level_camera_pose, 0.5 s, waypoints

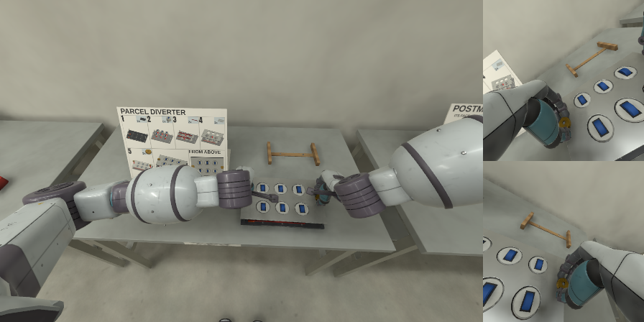R 288 593 326, 0 100 0, 32 0 95, 20, tips 21 38 153, 34 78 155, 9 78 154. L 14 593 341, 1 100 0, -7 0 -100, 20, tips 21 -37 153, 34 -79 154, 9 -77 153. Base. Head 3 50. Camera 662, 0 77 64, 100 0 0
R572648331500600500532500595020t500500500i500500500m500500500 L503648335501600500493500400020t500500500i500500500m500500500 B500500500 E500500

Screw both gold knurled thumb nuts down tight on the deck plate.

R572648331500600500558500582005t501511497i499493498m500495498 L503648335500600500465500406005t503480494i498510497m500505498
